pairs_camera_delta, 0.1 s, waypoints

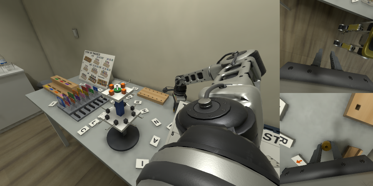R 235 106 728, 0 84 54, 5 -54 84, 31. L -321 182 76, 9 75 66, 87 26 -41, 26. Base. Head -58 33. Camera 1270, 0 -84 -54

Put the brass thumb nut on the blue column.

R: position x=-1 y=-32 z=-21 rotation rx=+0.0 ry=+0.1 rz=+0.4 grip=-31 | L: position x=+0 y=+0 z=+0 | base forward=+0 left=+0 turn_left=+0.0 | head pan=+0.7 tilt=+0.1
